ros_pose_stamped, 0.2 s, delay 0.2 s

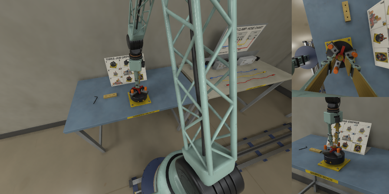R 708 89 190, 1 0 -100, 95 -32 1, 40. Camera 56 190 745, 65 -17 -74, -26 -97 0
pose: {position: {x: 0.7084, y: 0.0887, z: 0.1903}, orientation: {x: 0.811, y: 0.584, z: 0.004, w: 0.001}}
gripper: {position: 0.0403}

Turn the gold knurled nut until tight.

pose: {position: {x: 0.7087, y: 0.0883, z: 0.2621}, orientation: {x: 0.811, y: 0.584, z: 0.002, w: -0.003}}
gripper: {position: 0.0903}
